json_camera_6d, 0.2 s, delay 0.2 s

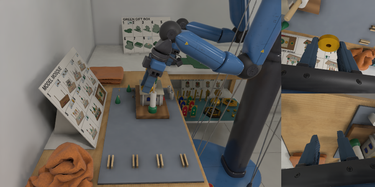R 154 -185 1205, -34 87 36, 38 47 -79, 38. L 19 -27 793, -36 82 44, 9 50 -86, 40. Base. Camera 574, 2 -86 -51
{"right": {"position": [0.154, -0.185, 1.205], "rotation": [0.861, 0.130, 0.491, 0.381, 0.475, -0.794], "gripper": 0.038}, "left": {"position": [0.019, -0.027, 0.793], "rotation": [0.927, 0.274, 0.257, 0.091, 0.501, -0.861], "gripper": 0.040}, "base": [0.000, 0.000, 0.000]}

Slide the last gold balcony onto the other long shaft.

{"right": {"position": [0.154, -0.185, 1.205], "rotation": [0.861, 0.130, 0.491, 0.381, 0.474, -0.794], "gripper": 0.038}, "left": {"position": [0.051, -0.096, 0.823], "rotation": [0.933, 0.288, 0.218, 0.043, 0.510, -0.859], "gripper": 0.001}, "base": [0.000, 0.000, 0.000]}
